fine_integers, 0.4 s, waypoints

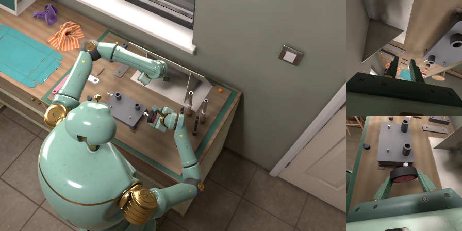R 438 91 904, -4 72 -69, 88 35 32, 67. L 528 268 989, 3 59 -80, -95 -25 -21, 30. Base. Camera -4 -502 2248, 34 35 -88, 72 -69 0
43803,9051,90380,-12948,-22003,-9059,6659,52803,26765,98945,-20859,15025,4650,2976,0,0,0

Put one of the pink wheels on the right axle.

44218,9484,90380,-14495,-20612,-8433,5653,52830,26823,98951,-20870,15037,4752,2976,22,12,-1
